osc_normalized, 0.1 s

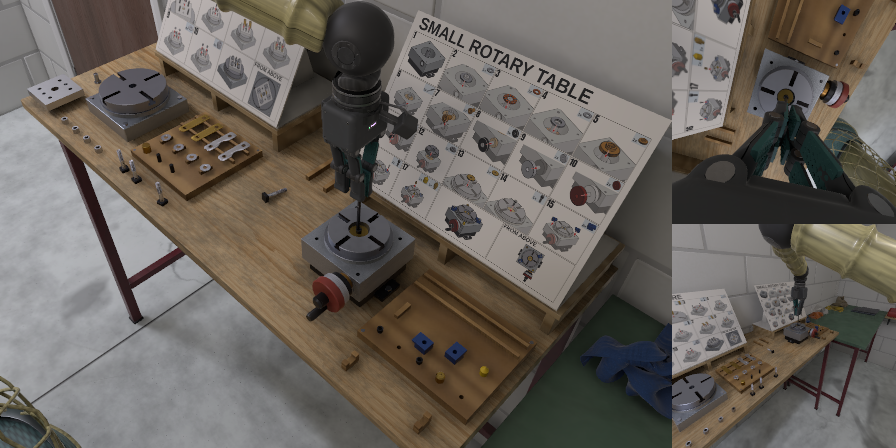R 712 -526 1047, 0 0 -100, -100 0 0, 4. Base. Camera 181 -946 1650, 53 45 -71, 65 -76 0

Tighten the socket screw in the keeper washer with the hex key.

[-0.011, -0.004, 0.001, 0.000, 0.000, 0.210, 1.00, 0.000, 0.000, 0.000]
